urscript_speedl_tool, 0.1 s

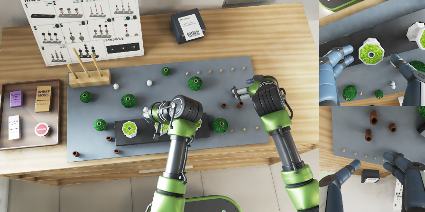R 301 954 408, -29 87 40, -81 1 -59, 45, tips 0 -31 145, 12 30 147, -12 30 147. L 3 986 275, 0 100 0, -95 0 30, 73, tips 0 46 145, 12 -45 147, -12 -45 147. Camera 1082, -1 94 33, 100 1 0

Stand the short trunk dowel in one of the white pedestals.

speedl(in_tool([0.000, 0.000, 0.000, 0.00, 0.00, 0.00]), a=5) # right
rq_move(165) # right
set_thumb([0.000, 0.000, 0.000]) # right
set_index([0.000, 0.000, 0.000]) # right
set_middle([0.000, 0.000, 0.000]) # right
speedl(in_tool([0.001, 0.031, -0.133, 0.00, 0.00, 0.00]), a=5) # left
rq_move(107) # left
set_thumb([0.000, 0.000, 0.000]) # left
set_index([0.000, 0.000, 0.000]) # left
set_middle([0.000, 0.000, 0.000]) # left
